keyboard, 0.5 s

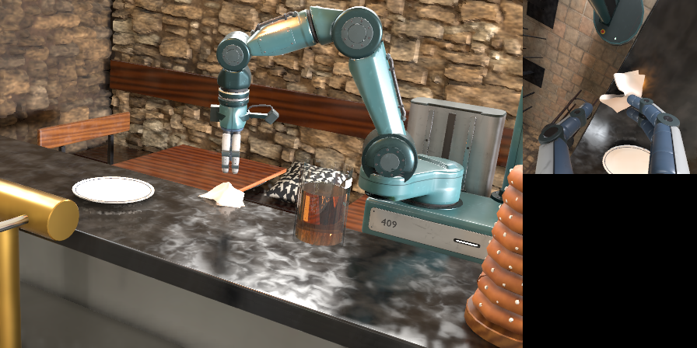R -31 355 1268, 3 99 15, 1 15 -99, 44, tips 0 -30 122, 10 29 123, -10 28 123. Camera 435, 2 28 96, 100 -9 0

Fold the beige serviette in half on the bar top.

> r3 s6 k3 q19 l1 x1
